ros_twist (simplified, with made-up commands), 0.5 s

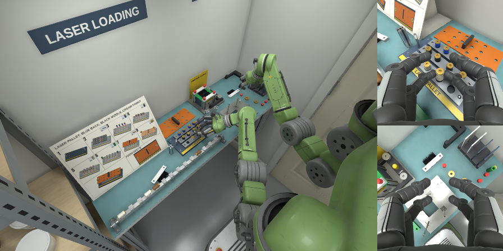R 594 -423 166, 39 -31 -87, -62 -78 0, 30, tips 19 -23 146, 18 23 147, -18 23 147, -18 -23 147. L 597 -59 63, 61 60 -51, 70 -71 0, 30, tips 18 23 147, 18 -23 147, -18 -14 148, -18 14 148. Base. Camera 151 381 874, 48 -40 -78, -64 -77 0

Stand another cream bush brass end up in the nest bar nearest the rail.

right_twist: {linear: {x: 0.000, y: 0.000, z: 0.000}, angular: {x: 0.00, y: 0.00, z: 0.00}}
right_gripper: {position: 0.030}
right_thumb: {thumb_x: 0.000, thumb_y: 0.000, thumb_z: 0.000}
right_index: {index_x: 0.000, index_y: 0.000, index_z: 0.000}
right_middle: {middle_x: 0.000, middle_y: 0.000, middle_z: 0.000}
right_ring: {ring_x: 0.000, ring_y: 0.000, ring_z: 0.000}
left_twist: {linear: {x: -0.003, y: -0.002, z: -0.014}, angular: {x: 0.07, y: -0.07, z: 0.00}}
left_gripper: {position: 0.030}
left_thumb: {thumb_x: 0.000, thumb_y: 0.000, thumb_z: 0.000}
left_index: {index_x: 0.000, index_y: 0.000, index_z: 0.000}
left_middle: {middle_x: 0.000, middle_y: 0.000, middle_z: 0.000}
left_ring: {ring_x: 0.000, ring_y: 0.000, ring_z: 0.000}
cmd_vel: {linear: {x: 0.000, y: 0.000}, angular: {z: 0.000}}
